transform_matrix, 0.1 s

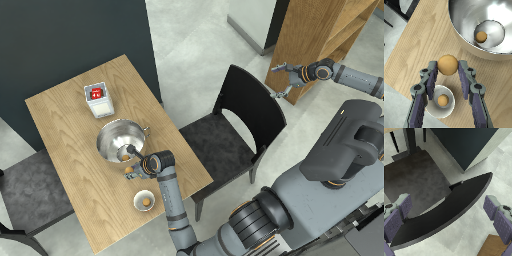R 517 -285 969, 57 47 -67, 76 -61 22, 106. L 504 400 920, 45 42 -79, 48 -86 -19, 33. Camera 3 432 2050, 42 -25 -87, -54 -84 -1
right matrix: 0.308 0.760 0.572 0.517 0.640 -0.610 0.466 -0.285 0.704 0.222 -0.675 0.969; gripper: 0.106
left matrix: 0.756 0.475 0.449 0.504 0.289 -0.859 0.423 0.400 0.587 -0.190 -0.787 0.920; gripper: 0.033

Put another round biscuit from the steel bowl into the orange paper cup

right matrix: 0.308 0.760 0.573 0.518 0.641 -0.611 0.465 -0.285 0.703 0.223 -0.675 0.968
left matrix: 0.857 0.446 0.259 0.450 0.312 -0.848 0.429 0.406 0.411 -0.286 -0.866 0.876; gripper: 0.030
